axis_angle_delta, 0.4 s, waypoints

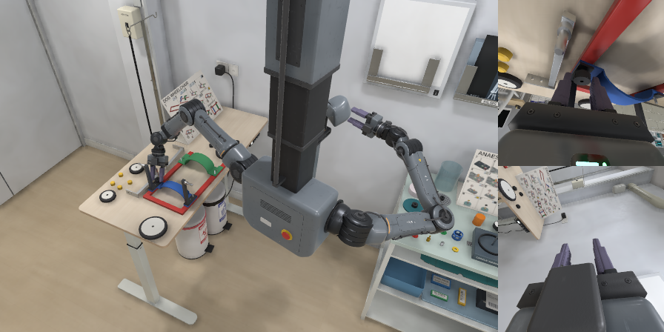R 512 28 1335, 9 99 6, 2 -6 100, 44. L -54 761 938, -44 -22 -87, 45 -89 0, 37. Base. Camera -818 -484 2228, 58 48 -66, 63 -77 -1

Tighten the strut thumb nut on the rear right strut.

right rotation: 0.61 0.79 0.06 0.1
left position: 0.0 -0.1 0.0; rotation: 0.00 0.00 1.00 37.5; gripper: 2.5
base: 0.0 0.0 0.0
